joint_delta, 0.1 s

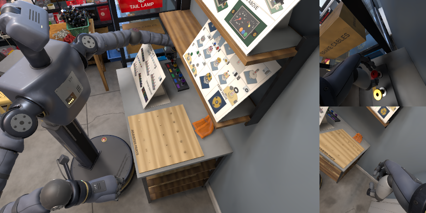R joints 37 77 -19 122 92 -74 -2, 441 -300 352, 0 0 -100, 76 65 0, 11, tips 17 28 107, 17 66 108, 6 43 74, -10 40 66, -21 39 60. L joints 46 63 -58 36 59 -81 115, 383 743 69, 11 -9 -99, 75 -64 14, 30, tips 14 -24 124, 24 -69 125, 6 -69 125, -10 -40 66, -22 -39 59. Torso joints 789. Base. Camera 661 -401 1082, -19 55 -81, 95 31 -1

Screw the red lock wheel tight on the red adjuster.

R499502501501501501500501t500500500i500500500m500500499r500500500l500500499 L497502500505502501502499t500500500m500500500r500500500l500500500 B500500500
